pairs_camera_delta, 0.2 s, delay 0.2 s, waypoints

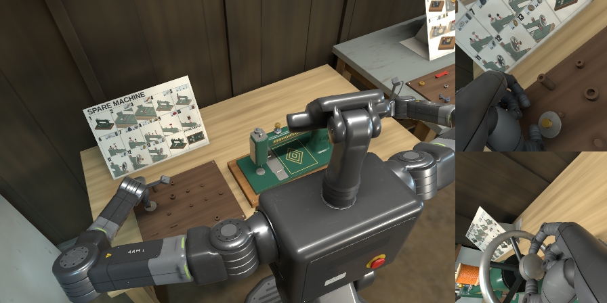R 409 -144 1215, -91 36 -22, -36 -42 83, 17, tips 10 26 108, 24 70 109, 6 45 70, -10 41 62, -21 40 56. L -290 169 1193, 8 66 75, 36 68 -64, 15, tips 17 -26 106, 17 -69 107, 6 -43 74, -10 -40 66, -21 -39 60. Base. Camera 1036, -8 -66 -75

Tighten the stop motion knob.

R: position x=-1 y=+0 z=+1 rotation rx=-0.1 ry=+0.0 rz=+0.0 grip=+2 thumb thumb_x=+6 thumb_y=-4 thumb_z=-1 index index_x=-7 index_y=+1 index_z=-1 middle middle_x=+0 middle_y=+0 middle_z=-1 ring ring_x=+0 ring_y=+0 ring_z=+0 little little_x=+0 little_y=+0 little_z=+0 | L: position x=+0 y=+0 z=+1 rotation rx=+0.3 ry=+0.1 rz=+0.6 grip=+1 thumb thumb_x=+0 thumb_y=+0 thumb_z=+0 index index_x=+0 index_y=+0 index_z=+0 middle middle_x=+0 middle_y=+0 middle_z=+0 ring ring_x=+0 ring_y=+0 ring_z=-1 little little_x=+0 little_y=+0 little_z=-1 | base forward=+0 left=+0 turn_left=+0.0
